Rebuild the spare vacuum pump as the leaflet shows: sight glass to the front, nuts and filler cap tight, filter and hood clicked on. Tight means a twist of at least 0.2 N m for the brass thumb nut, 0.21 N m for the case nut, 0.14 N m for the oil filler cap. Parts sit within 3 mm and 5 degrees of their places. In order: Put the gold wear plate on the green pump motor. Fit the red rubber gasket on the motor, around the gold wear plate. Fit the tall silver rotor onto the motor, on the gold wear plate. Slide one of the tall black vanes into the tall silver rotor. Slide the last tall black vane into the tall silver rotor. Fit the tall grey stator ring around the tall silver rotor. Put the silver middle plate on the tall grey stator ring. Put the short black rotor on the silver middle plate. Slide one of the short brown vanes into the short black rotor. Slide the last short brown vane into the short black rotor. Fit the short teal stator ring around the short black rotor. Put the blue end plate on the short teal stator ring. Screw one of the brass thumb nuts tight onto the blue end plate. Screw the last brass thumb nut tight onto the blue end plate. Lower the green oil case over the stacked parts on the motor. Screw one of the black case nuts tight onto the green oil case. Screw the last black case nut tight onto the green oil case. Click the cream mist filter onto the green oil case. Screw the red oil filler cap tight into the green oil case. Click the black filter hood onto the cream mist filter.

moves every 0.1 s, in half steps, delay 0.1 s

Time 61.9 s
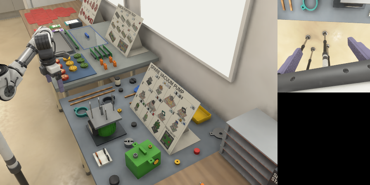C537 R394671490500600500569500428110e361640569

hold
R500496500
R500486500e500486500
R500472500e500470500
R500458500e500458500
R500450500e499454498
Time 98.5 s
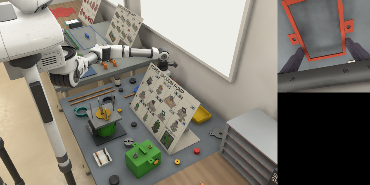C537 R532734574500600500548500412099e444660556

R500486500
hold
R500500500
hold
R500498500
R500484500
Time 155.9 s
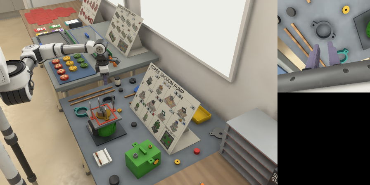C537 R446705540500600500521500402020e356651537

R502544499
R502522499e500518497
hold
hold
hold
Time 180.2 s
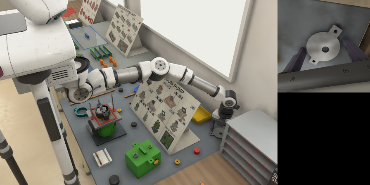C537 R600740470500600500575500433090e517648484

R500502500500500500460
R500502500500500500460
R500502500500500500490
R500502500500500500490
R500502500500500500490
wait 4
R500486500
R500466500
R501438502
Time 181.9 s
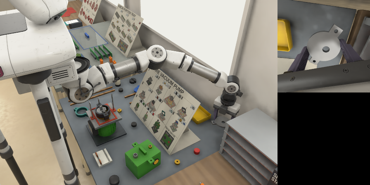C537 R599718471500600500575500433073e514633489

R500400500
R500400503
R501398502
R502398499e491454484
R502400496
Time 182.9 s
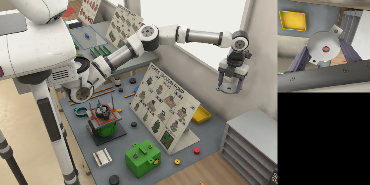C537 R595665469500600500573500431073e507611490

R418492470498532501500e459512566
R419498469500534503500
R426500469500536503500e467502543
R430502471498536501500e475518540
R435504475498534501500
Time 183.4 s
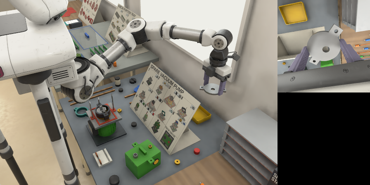C537 R574662461501600501550500413073e496611506

R439506477500534503500
R439502477501536502500
R439502477500536500500
R442504477498534501500
R442510477498534501500
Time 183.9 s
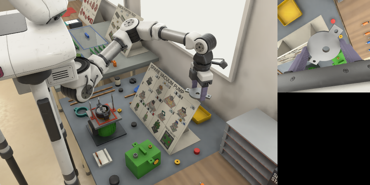C537 R557662455501600501519500402073e489613514

R441516476501534502500
R441520476501536502500
R440530474498536501500
R437538474498534501500
R437546474500532500500
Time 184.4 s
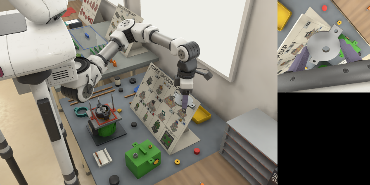C537 R541667448501600500486500401073e485616519

R440550474500528500500
R451542479500520500500
R466528487500514500500
R484514494
hold
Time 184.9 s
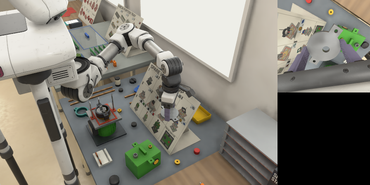C537 R527678442501600500464501407073e483622522

hold
R500498500
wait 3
R499498498
hold
hold
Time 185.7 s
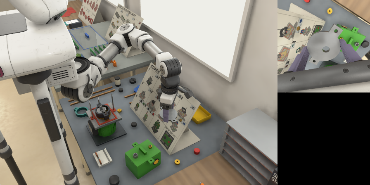C537 R526679442501600500464500407073e483622522

hold
B498501500
B495506501
B489512502
B483518504
R497498502 B478523505
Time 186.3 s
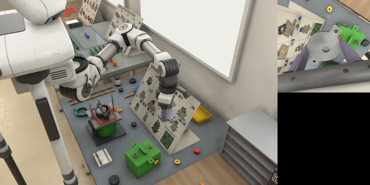C537 R523679443501600500464500407073e480622523

B474528505
B470533506
B466536507
B463539508
B462540508
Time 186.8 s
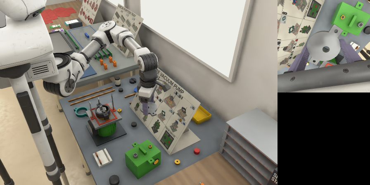C537 R503679455501600500466500406073e458622534

B461541508
B461541508
B462540508
B464538507
B467535507
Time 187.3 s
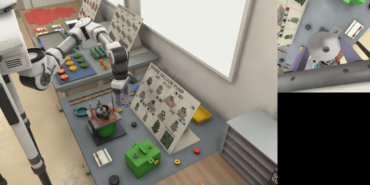C537 R473679471501600500469500405073e426622548

B470532506
B474528505
B479523504
B484517504
B490511503
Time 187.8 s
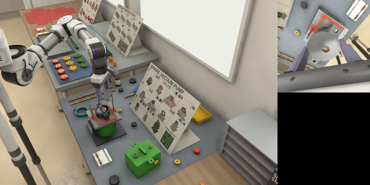C537 R451679481501600500471500404073e403622558

hold
hold
hold
hold
hold
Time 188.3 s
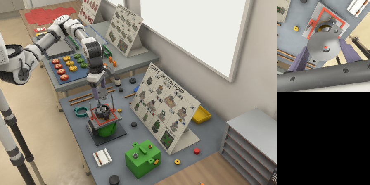C537 R448679483501600500471500404073e399622559

hold
hold
R501508494
R502516489498502501500
R501522492
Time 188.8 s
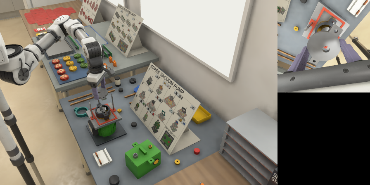C537 R448680483501600500471500404073e399622559

R502524496500500500500
R499526498
R499524498
R500522500
R500518500
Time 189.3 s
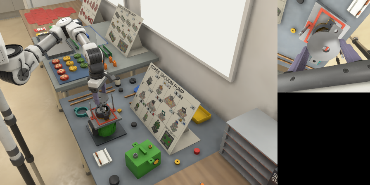C537 R448686482500600500471500404073e401625559

R500514500
R501512502
R501508502
R500504500
R500502500
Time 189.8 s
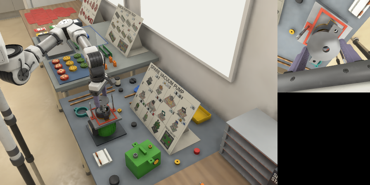C537 R449690482500600500471500404073e402627559

hold
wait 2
R498500501
R498502501
R500502500
R500502497
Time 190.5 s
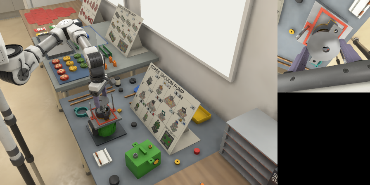C537 R448691482500600500471500404073e402627559

R499504498
R500506500
R500506500
R500506500
R500508500
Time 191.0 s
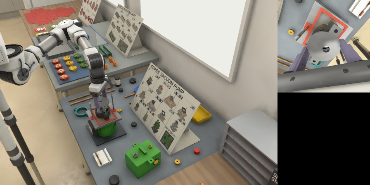C537 R448692482500600500471500404073e402628559

R500510500
R500508500
R500504500
hold
hold
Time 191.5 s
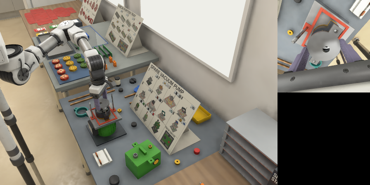C537 R448694482500600500471500404073e402629559

R498504501
R498510501
R500514500
R500514500
R500514500
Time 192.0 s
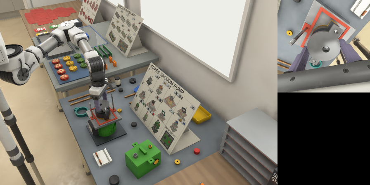C537 R448697482500600500471500404073e402630560

R500514500
R500516500
R502516499
R502514499
R500512500
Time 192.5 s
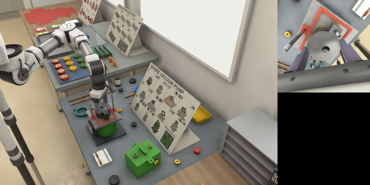C537 R448701482500600500471500404073e403632560

R500508500
R500506500
R500504500
R498504501
hold
hold
R498504501500500500515
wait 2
